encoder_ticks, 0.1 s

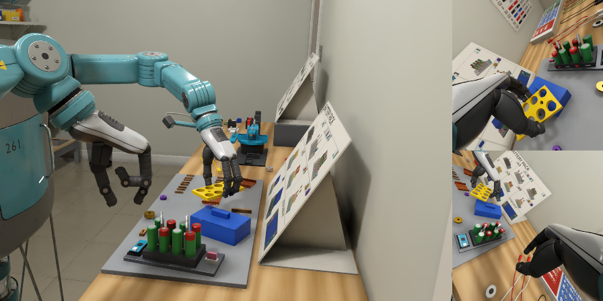R joints 110 76 -88 133 74 -71 47, 440 -265 198, 0 0 -100, 97 24 0, 12, tips 15 28 125, 15 66 125, 6 44 74. L joints 100 29 -99 90 80 -45 19, 568 45 95, 0 -1 -100, -67 74 -1, 57, tips 15 -5 124, 23 -78 125, 7 -78 125. Torso joints 282. Camera 611 -827 442, -3 96 -28, 100 4 2
3298,2907,1043,3562,2895,1243,2584,12,15,28,125,15,66,125,6,44,74,3181,2377,918,3074,2956,1537,2261,57,15,-5,124,23,-78,125,7,-78,125,282

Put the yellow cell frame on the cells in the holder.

3299,2907,1043,3562,2896,1242,2584,12,16,28,125,15,66,125,6,44,75,3187,2337,933,3050,3042,1531,2131,42,15,-10,124,23,-76,125,7,-75,125,281
